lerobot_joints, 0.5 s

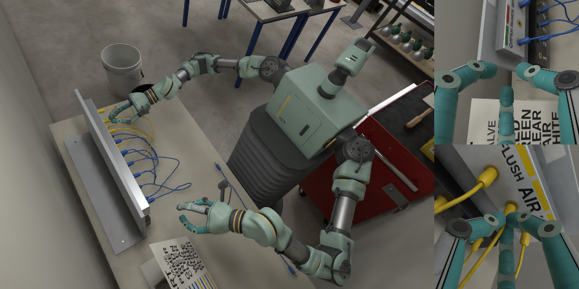R joints 30 57 -28 108 32 -51 120, 643 -399 191, 95 0 -31, 15 -86 48, 2, tips 0 -9 147, 6 4 146, -9 5 147. L joints 68 39 -50 104 93 -68 90, 613 75 295, 52 -69 -50, -85 -41 -33, 26, tips 0 21 147, 18 -10 146, -18 -11 147. Torso joints 361. Base. Camera 787 238 1018, -44 -35 -83, -81 55 20
{"right_j1.pos": 29.6, "right_j2.pos": 57.0, "right_j3.pos": -28.4, "right_j4.pos": 107.8, "right_j5.pos": 31.8, "right_j6.pos": -51.0, "right_j7.pos": 119.8, "right_grip.pos": 1, "right_thumb_x.pos": 0.0, "right_thumb_y.pos": -9.5, "right_thumb_z.pos": 146.6, "right_index_x.pos": 6.5, "right_index_y.pos": 3.8, "right_index_z.pos": 146.4, "right_middle_x.pos": -8.7, "right_middle_y.pos": 4.6, "right_middle_z.pos": 147.2, "left_j1.pos": 67.8, "left_j2.pos": 38.9, "left_j3.pos": -50.1, "left_j4.pos": 104.1, "left_j5.pos": 93.3, "left_j6.pos": -68.1, "left_j7.pos": 89.9, "left_grip.pos": 18, "left_thumb_x.pos": 0.0, "left_thumb_y.pos": 20.8, "left_thumb_z.pos": 146.6, "left_index_x.pos": 18.3, "left_index_y.pos": -10.5, "left_index_z.pos": 146.3, "left_middle_x.pos": -18.5, "left_middle_y.pos": -10.6, "left_middle_z.pos": 146.8, "t1.pos": 361.3, "forward.pos": 0.0, "left.pos": 0.0, "turn_left.pos": 0.0}

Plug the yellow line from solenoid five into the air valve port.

{"right_j1.pos": 32.1, "right_j2.pos": 55.2, "right_j3.pos": -29.7, "right_j4.pos": 104.4, "right_j5.pos": 32.5, "right_j6.pos": -50.1, "right_j7.pos": 117.6, "right_grip.pos": 0, "right_thumb_x.pos": 0.0, "right_thumb_y.pos": -3.1, "right_thumb_z.pos": 143.5, "right_index_x.pos": -1.1, "right_index_y.pos": -1.1, "right_index_z.pos": 142.1, "right_middle_x.pos": 0.9, "right_middle_y.pos": -0.2, "right_middle_z.pos": 142.0, "left_j1.pos": 67.7, "left_j2.pos": 38.7, "left_j3.pos": -50.2, "left_j4.pos": 103.4, "left_j5.pos": 93.4, "left_j6.pos": -68.0, "left_j7.pos": 89.3, "left_grip.pos": 19, "left_thumb_x.pos": 0.0, "left_thumb_y.pos": 21.6, "left_thumb_z.pos": 146.8, "left_index_x.pos": 18.4, "left_index_y.pos": -10.5, "left_index_z.pos": 146.2, "left_middle_x.pos": -18.7, "left_middle_y.pos": -10.9, "left_middle_z.pos": 146.9, "t1.pos": 361.3, "forward.pos": 0.0, "left.pos": 0.0, "turn_left.pos": 0.0}
